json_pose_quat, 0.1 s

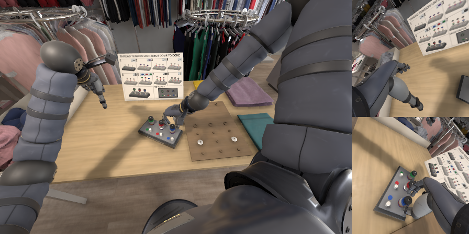R 446 -189 90, 0 1 -100, 86 51 1, 34, tips 15 22 124, 24 71 125, 6 71 125, -10 40 66, -22 39 59. L 609 48 237, 0 0 -100, -100 0 0, 96, tips 15 12 123, 21 -106 124, 4 -106 125, -13 -107 122, -28 -104 102. Base. Camera 120 -36 545, 59 -32 -74, -47 -88 0
{"right": {"position": [0.446, -0.189, 0.090], "rotation": [0.000, -0.496, -0.868, -0.004], "gripper": 0.034, "thumb": [0.015, 0.022, 0.124], "index": [0.024, 0.071, 0.125], "middle": [0.006, 0.071, 0.125], "ring": [-0.010, 0.040, 0.066], "little": [-0.022, 0.039, 0.059]}, "left": {"position": [0.609, 0.048, 0.237], "rotation": [0.001, 0.708, -0.707, 0.000], "gripper": 0.096, "thumb": [0.015, 0.012, 0.123], "index": [0.021, -0.106, 0.124], "middle": [0.004, -0.106, 0.125], "ring": [-0.013, -0.107, 0.122], "little": [-0.028, -0.104, 0.102]}, "base": [0.000, 0.000, 0.000]}

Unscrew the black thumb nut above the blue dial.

{"right": {"position": [0.446, -0.189, 0.089], "rotation": [0.000, -0.624, -0.781, -0.002], "index": [0.024, 0.071, 0.126], "ring": [-0.010, 0.041, 0.065], "little": [-0.021, 0.039, 0.059]}, "left": {"position": [0.609, 0.047, 0.237]}}
